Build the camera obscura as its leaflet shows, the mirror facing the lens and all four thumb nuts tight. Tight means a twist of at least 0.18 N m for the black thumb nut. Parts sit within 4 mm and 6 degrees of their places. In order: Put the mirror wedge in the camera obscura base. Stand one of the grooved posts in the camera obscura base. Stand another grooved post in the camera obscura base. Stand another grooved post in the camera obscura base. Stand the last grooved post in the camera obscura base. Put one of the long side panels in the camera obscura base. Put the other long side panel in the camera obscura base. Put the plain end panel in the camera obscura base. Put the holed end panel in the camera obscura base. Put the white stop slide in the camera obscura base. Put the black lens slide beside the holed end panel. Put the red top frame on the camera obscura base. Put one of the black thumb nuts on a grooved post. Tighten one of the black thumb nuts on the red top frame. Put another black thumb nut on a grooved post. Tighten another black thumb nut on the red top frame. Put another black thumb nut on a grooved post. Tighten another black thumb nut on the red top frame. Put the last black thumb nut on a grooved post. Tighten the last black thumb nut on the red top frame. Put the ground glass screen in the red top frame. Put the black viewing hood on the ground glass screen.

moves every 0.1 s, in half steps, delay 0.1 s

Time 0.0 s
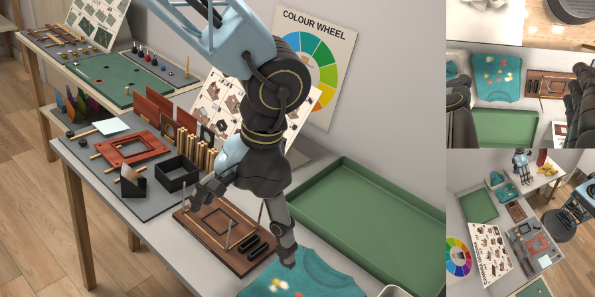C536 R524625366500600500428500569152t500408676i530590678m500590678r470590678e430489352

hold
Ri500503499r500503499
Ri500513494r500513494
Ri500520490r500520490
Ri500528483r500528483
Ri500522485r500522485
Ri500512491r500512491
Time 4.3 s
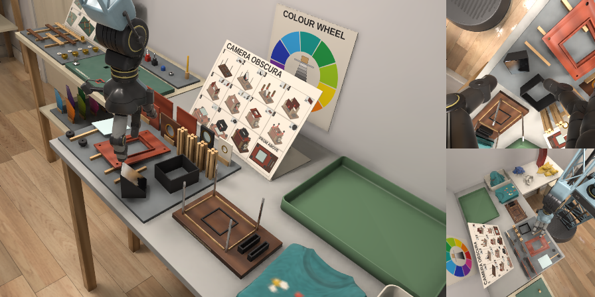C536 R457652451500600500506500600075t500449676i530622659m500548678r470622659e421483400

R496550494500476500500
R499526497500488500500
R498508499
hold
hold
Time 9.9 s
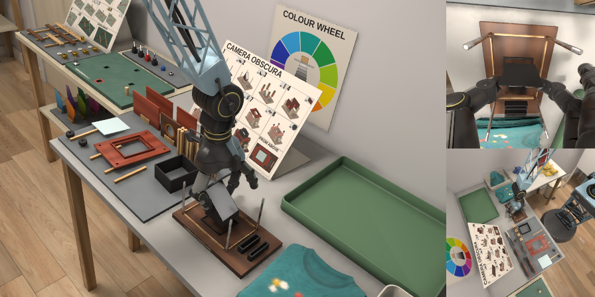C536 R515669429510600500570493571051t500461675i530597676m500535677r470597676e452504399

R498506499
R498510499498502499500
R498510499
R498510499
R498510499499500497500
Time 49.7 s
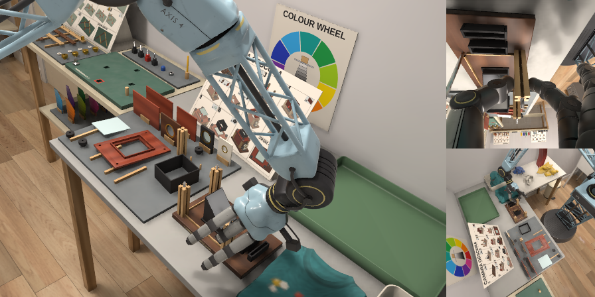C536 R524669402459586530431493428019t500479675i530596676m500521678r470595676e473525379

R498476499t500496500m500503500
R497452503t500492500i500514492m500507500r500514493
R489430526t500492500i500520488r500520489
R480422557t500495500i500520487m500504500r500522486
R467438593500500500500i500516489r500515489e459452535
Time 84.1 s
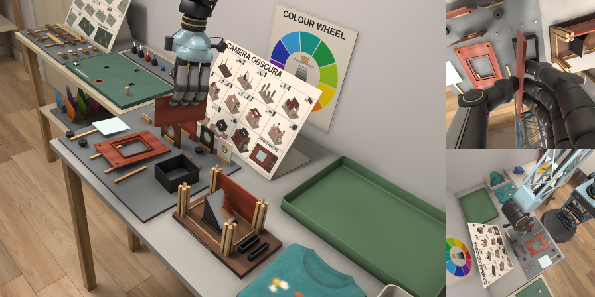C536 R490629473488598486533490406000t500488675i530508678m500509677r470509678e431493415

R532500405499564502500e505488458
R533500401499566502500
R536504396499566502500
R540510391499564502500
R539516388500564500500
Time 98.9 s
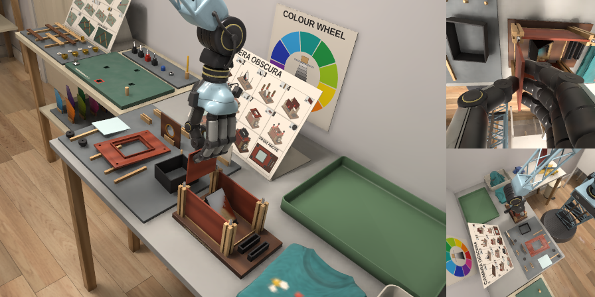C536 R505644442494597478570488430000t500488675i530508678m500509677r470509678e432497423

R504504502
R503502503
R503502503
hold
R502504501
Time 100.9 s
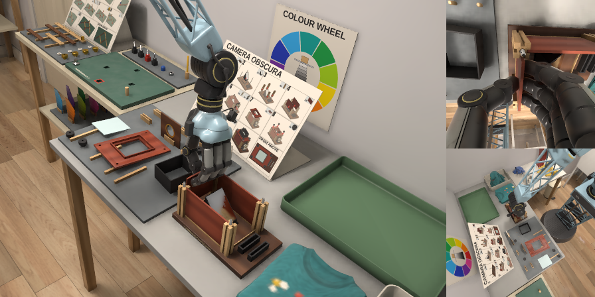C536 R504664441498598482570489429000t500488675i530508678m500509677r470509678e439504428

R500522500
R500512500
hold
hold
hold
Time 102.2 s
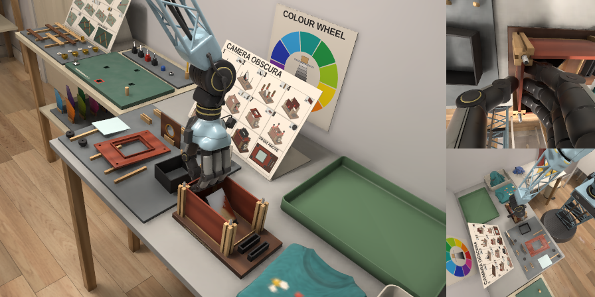C536 R504666441498598482570489429003t500485676i530511678m500511678r470511678e440505428

R492432518500516500500t500491500i500509500m500508500r500508500e468468484
R484420539500532500500t500495500
R472434566500546500500i500503500
R463460591499556502500
R462484599499562502500
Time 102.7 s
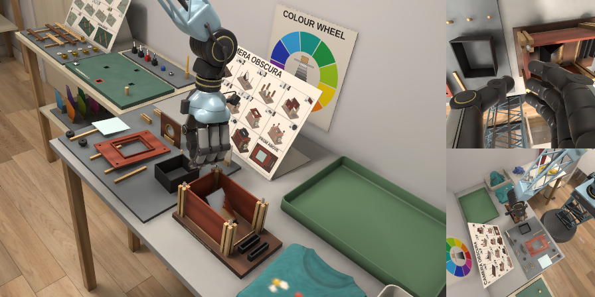C536 R500650451494599484548489413018t500478676i530520678m500519678r470519678e430499430

R465494594501564503500
R468498591502564501500
R471502590502562501500
R468508591502562501500
R466510590502562501500
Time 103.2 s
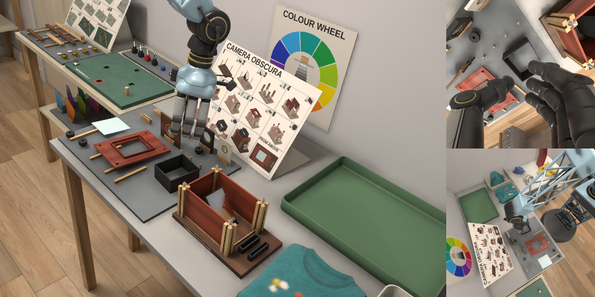C536 R490649477486599491491490401018t500478676i530520678m500519678r470519678e424503443

R468512591500562500500e485520539
R470516591500562500500e485522539
R467522593502560501500e481524544
R465526592503552499500
R475530570503534499500
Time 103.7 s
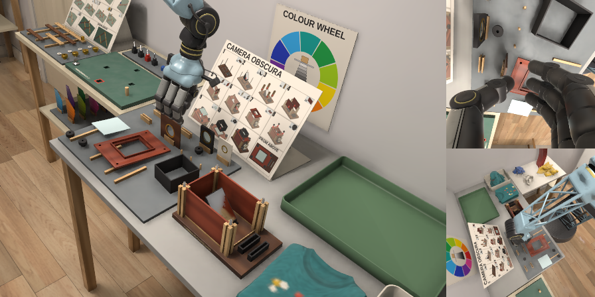C536 R482653499483598499442489419018t500478676i530520678m500519678r470519678e420509452

R485532541502516501500
R496520516
hold
R500498500
hold
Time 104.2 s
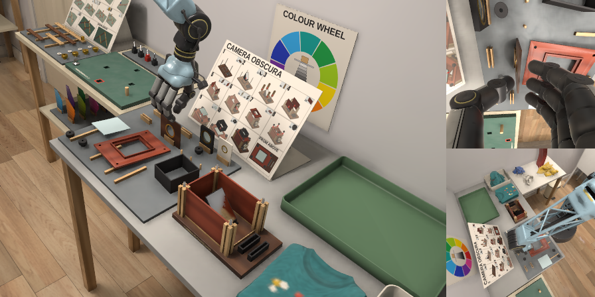C536 R478658510483598503430490429018t500478676i530520678m500519678r470519678e419514459

R500502500
R498512499
R498526499
R500540500
R501544498
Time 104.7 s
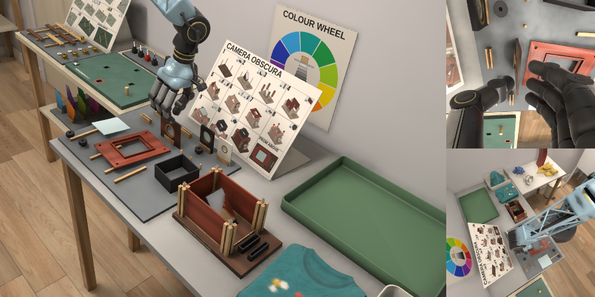C536 R478661510483598503430490429018t500478676i530520678m500519678r470519678e420515460

R499538497501500498500
R498526499
R497514501
hold
hold
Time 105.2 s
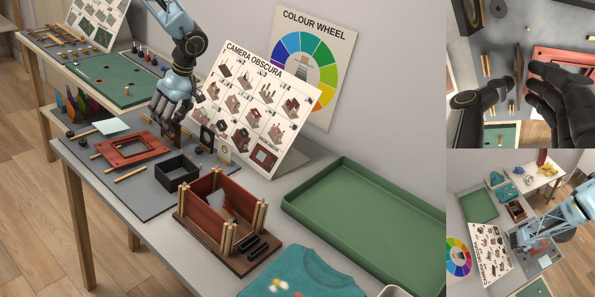C536 R478670510483599503430490429018t500478676i530520678m500519678r470519678e422519462

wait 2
Rt500502500i500498500m500499500r500498500
Rt500505500i500495500m500496500r500495500
Ri500495500
Rt500505500i500494500m500496500r500495500
Rt500505500i500494500m500496500r500495500
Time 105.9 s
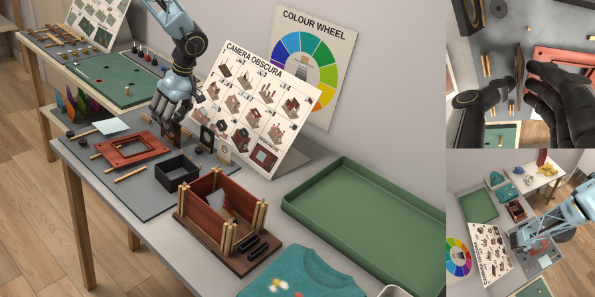C536 R478670510484599503430491429011t500482676i530515678m500516678r470515678e422519462

Rt500505500i500494500m500496500r500495500
Rt500505500i500494500m500496500r500495500
Rt500505500m500496500r500495500
Rt500499500i500499500m500496501r500499500
Rt500499499i500500499m500496500
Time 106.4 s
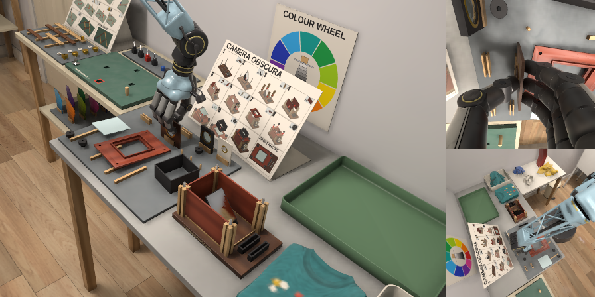C536 R478670510484599503430491429002t500486676i530510679m500511678r470510679e422519462

Rt500508497i500494498m500498499r500496498
Rt500519492i500489496m500494497r500490496
Rt500528485i500484493m500489494r500485493
R500496500t500529484i500483492m500487493r500483492
R500476500m500487493
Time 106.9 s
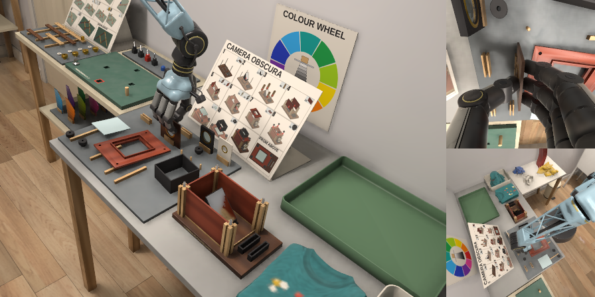C536 R478670510484599503430491429000t500488675i530509679m500509678r470509678e422519462

R501450498500498500500r500484493
R512420483500486500500
R525404463499470502500
R541408428499458502500
R553424401501452503500
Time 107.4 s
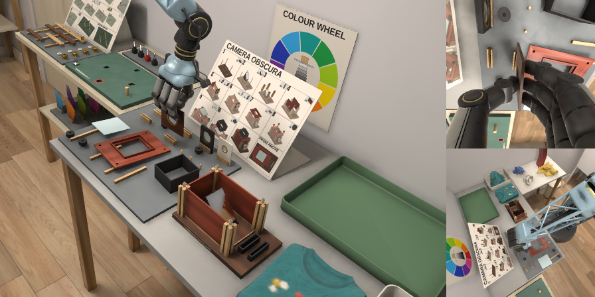C536 R480654507483599501438491422000t500488675i530509678m500509677r470509678e419511456

R559444386501448503500
R563458383498444504500
R563470383498442504500e538482440
R563476381499440502500e538484440
R567480379499440502500e535488443
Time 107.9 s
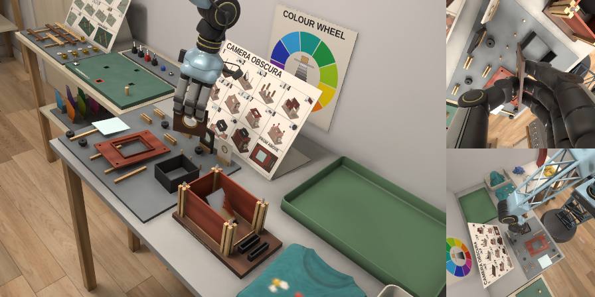C536 R498639474483598493489491401000t500488675i530509678m500509677r470509678e428501435

R564486380499440502500
R567490378497442501500
R570492376497442501500
R570498377497444501500
R567506378497448501500
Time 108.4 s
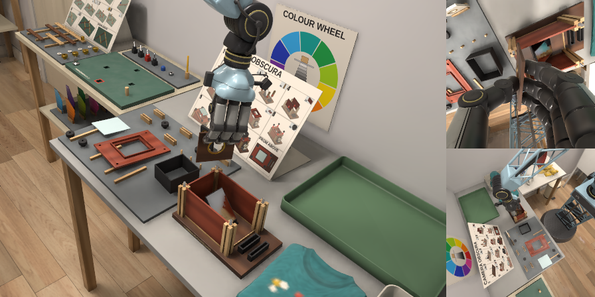C536 R516636441488598484543491410000t500488675i530509678m500509677r470509678e437499421

R565510382497454501500
R561512391497462501500
R546518422498476499500
R527522453
R510514481
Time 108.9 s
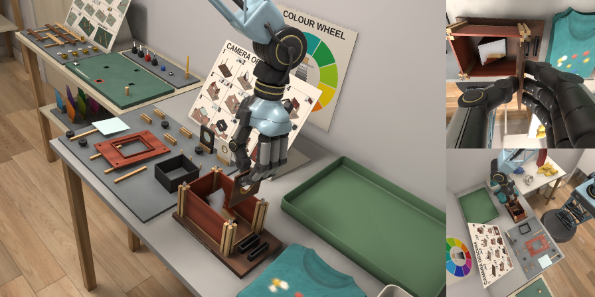C536 R532639414493598480571491430000t500488675i530509678m500509677r470509678e446502412

R505504493
R500500500500500500500
hold
hold
hold
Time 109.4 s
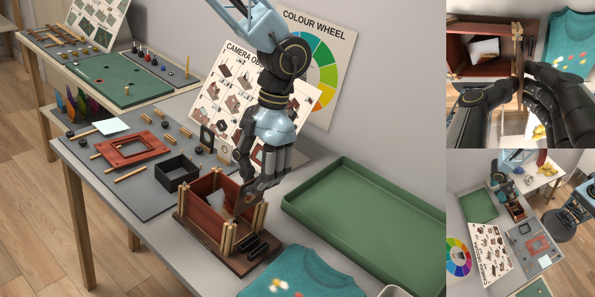C536 R533641412493598479571490430000t500488675i530509678m500509677r470509678e447503411

R499504502501500498500
R499510502
R499512502
R499512502499500497500
R499510502
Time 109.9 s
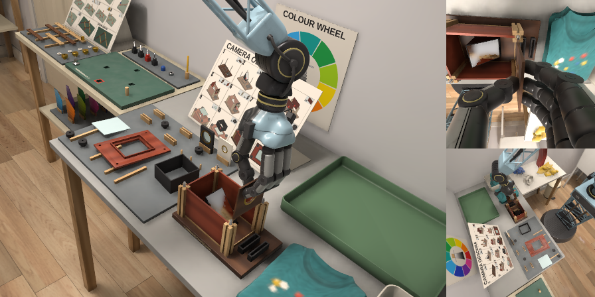C536 R533643413494598480571490430000t500488675i530509678m500509677r470509678e447503412

R499506502e504504495
R500504500t500527486m500487494
hold
R497500501
R497502501
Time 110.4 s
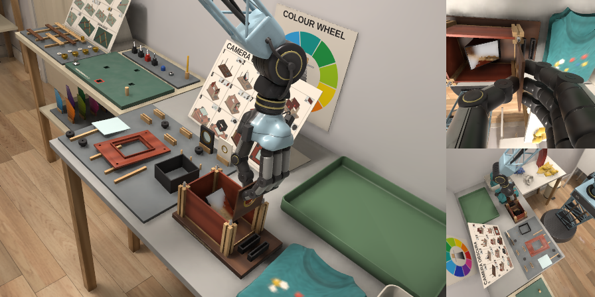C536 R533644413495598479571489430000t500488675i530509678m500509677r470509678e447504412

R500502500
R504502502
R506502502
R504504502
R502504501
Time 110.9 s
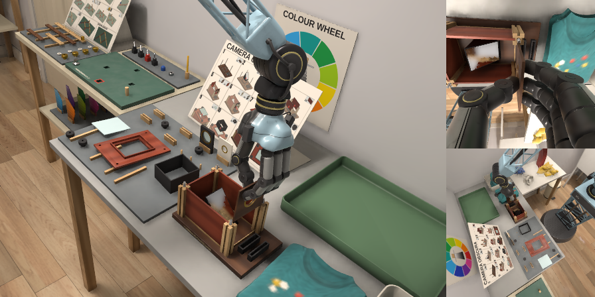C536 R533645413495598479571489430000t500488675i530509678m500509677r470509678e448504412

R502502501500498500500
R500502500500500500500
R499504502500502500500
R498506499503502499500
R495506496504500495500
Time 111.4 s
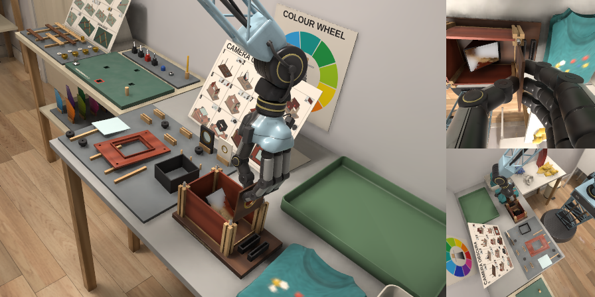C536 R533646413494598479570489430000t500488675i530509679m500509677r470509678e449505412

R493506495505500493500
R495508496505500493500
R497508497
R499502497503500499500
hold
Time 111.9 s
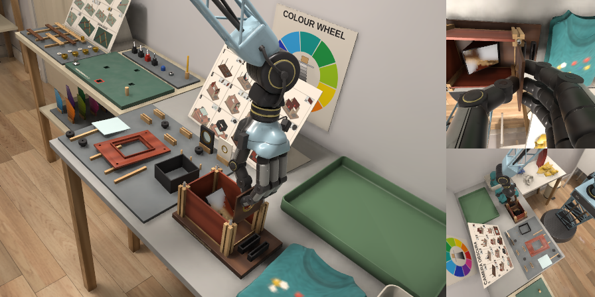C536 R532648412498598483570489429000t500488675i530509678m500509677r470509678e447503411

hold
R500516500
R500534500
R500556500
R500566500
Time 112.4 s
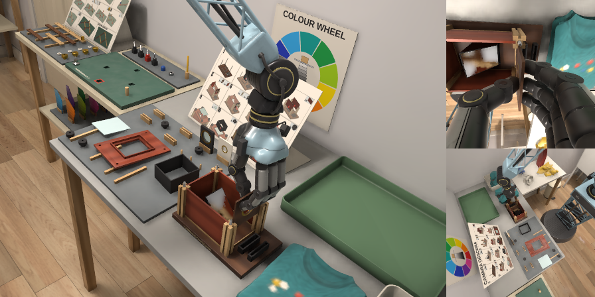C536 R532653412498599483570489429000t500488675i530509678m500509677r470509678e449505411

R500560500
R501546498500498500500
R500534500
R500522500
R499512502
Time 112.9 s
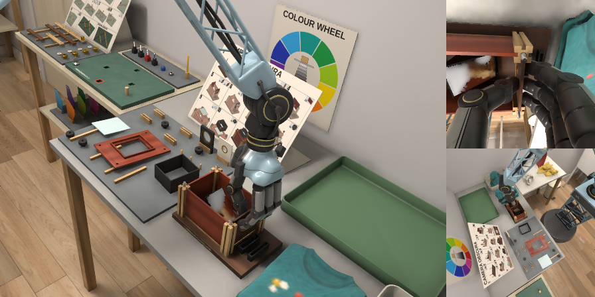C536 R532667412498598483571490430000t500488675i530509678m500509677r470509678e456513414

Rt500526486i500483492m500486493r500483492
hold
hold
Rt500514494i500491496m500493497r500491496
R500500500t500501500i500499500m500500501r500499500
R500502500t500499500i500501500m500501500r500501500
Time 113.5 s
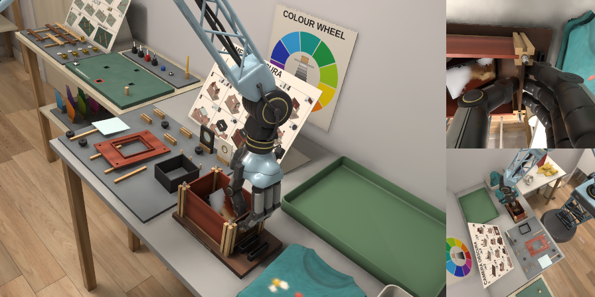C536 R532667412498599483571489430000t500488676i530509679m500509677r470509678e456513414

hold
Rt500500499i500501499m500501499r500501499
R498498499t500499499
R498480499t500495500i500505500m500505500r500505500
R498456504500498500500t500491500i500511500m500509500r500509500
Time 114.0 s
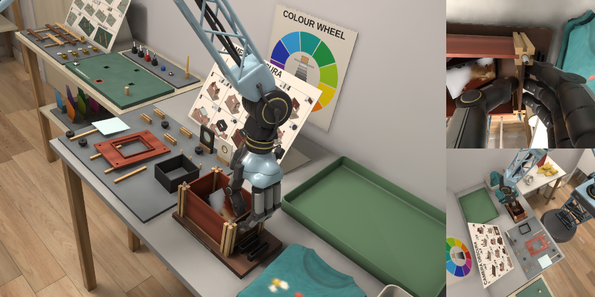C536 R532666412498599483571489430004t500485675i530512678m500512677r470512678e456512413

R495434522500484500500i500509500m500508501r500508500
R490424548503468499500t500496500i500505500m500504501
R485440581503454497500
R482464603503442497500e470474505
R482486610504438500500
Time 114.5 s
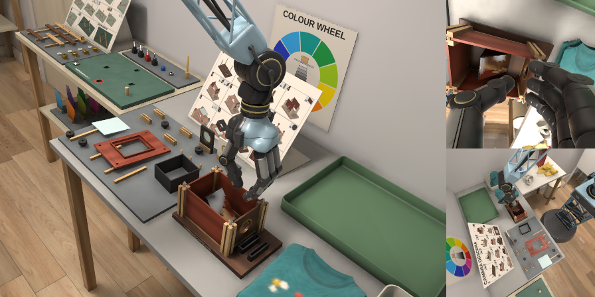C536 R530651425504599485587489451018t500478676i530520678m500519678r470520678e447504413

R485494602504438500500
R484498598506436501500
R485502598506436501500
R488506595506438501500
R490510596508438501500
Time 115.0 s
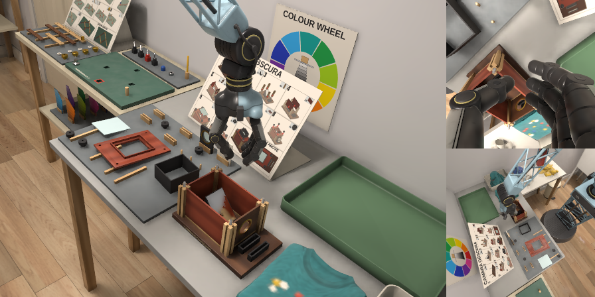C536 R525650456511599495598490515018t500478676i530520678m500519678r470520678e445503415

R491514603508436501500
R490520606507438503500
R487528607506442502500
R487534601506448502500
R490536574504466502500
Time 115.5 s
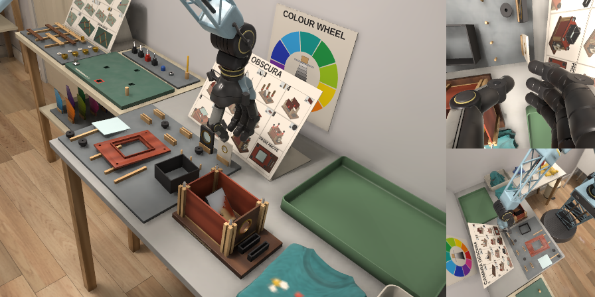C536 R522656484508600505576490565018t500478676i530520678m500519678r470520678e453512419

R493534543502486501500
R495520517
hold
hold
hold
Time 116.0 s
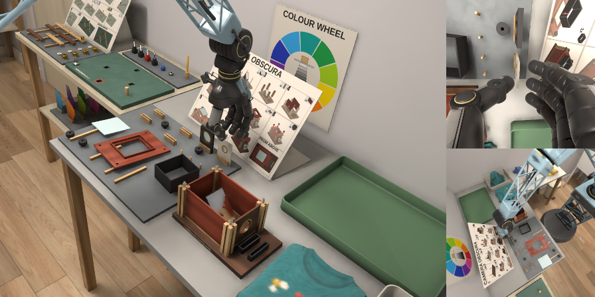C536 R521661490507600506572490569018t500478676i530520678m500519678r470520678e456516422

hold
R499512502502498501500
R497524501
R498534499
R498536499e516520504
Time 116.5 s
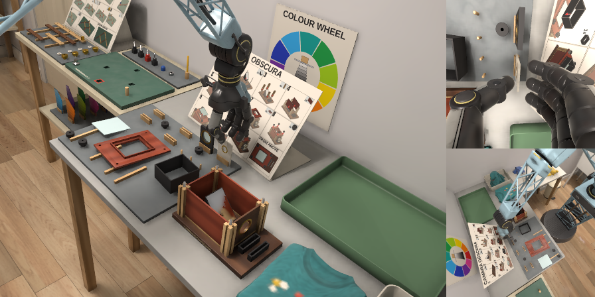C536 R520665490507600507571490570018t500478676i530520678m500519678r470520678e457519422

R500532500
R501524498
hold
hold
R500500500
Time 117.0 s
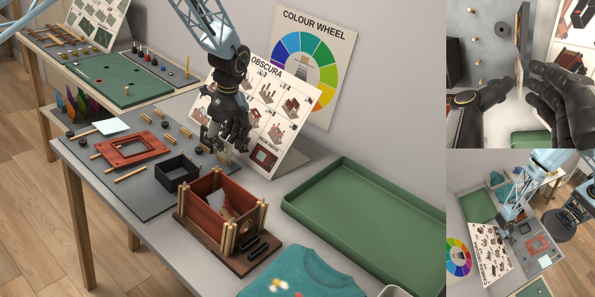C536 R520670490507599507571490570018t500478676i530520678m500519678r470520678e459521423

hold
Rt500502500i500497500m500498500r500499500
Rt500505500i500494500m500494500r500496500
hold
Rt500505500i500494499m500494499r500496500
Rt500505500i500494499m500494499r500495500
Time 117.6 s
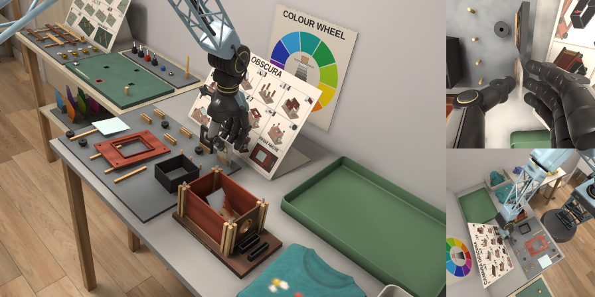C536 R520671490507599507571490570009t500482676i530515678m500514678r470517678e459521423

Rt500505500i500494500m500495500
Rt500505500m500496500r500495500
Rt500499500i500496500m500501500r500495500
Rt500499500i500499500m500501500r500495500
Rt500501499m500499499r500499500
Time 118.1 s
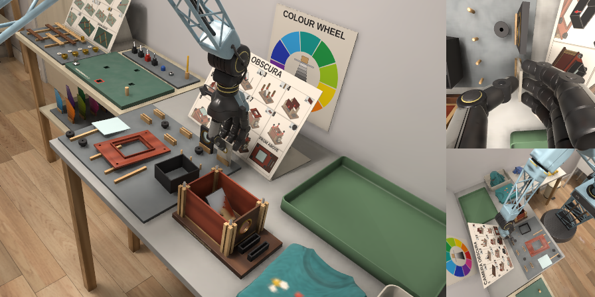C536 R520671490507599507571490570003t500485676i530509679m500511678r470510678e459521423

Rt500513495i500494498m500493498r500496498
Rt500523489i500489495m500488495r500492495
Rt500529484i500484492m500484493r500487493
R500496500t500527485r500487494
R500478500
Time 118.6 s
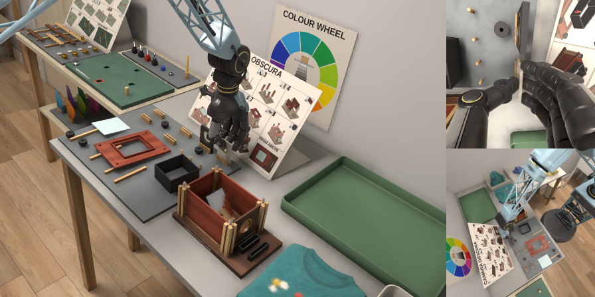C536 R520670490507599507571490570000t500488675i530508678m500509678r470509677e459521423

R501454498500496500500i500485493
R502422486500484500500
R505398467499472497500
R512396436499460497500
R520408413498452499500
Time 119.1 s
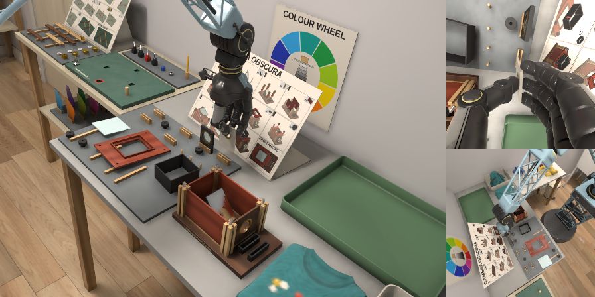C536 R521650483507599508556489582000t500488675i530508678m500509678r470509677e454509411

R524428397500450500500
R524444393500450500500
R523458390501450498500e499484395
R525468389501450498500e501492396
R527478385500450500500
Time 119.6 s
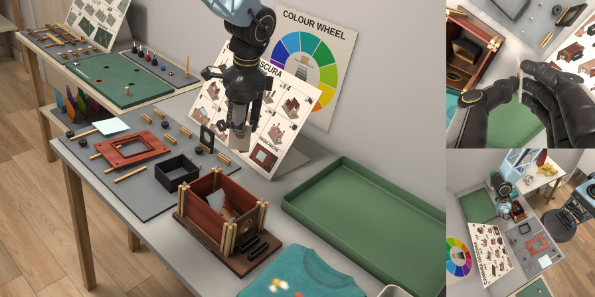C536 R528635455505599511512488599000t500488675i530508678m500509678r470509677e452502383

R529486386500446500500
R530496384501444498500
R531510376501444498500
R531526372501444498500
R528546377501446498500
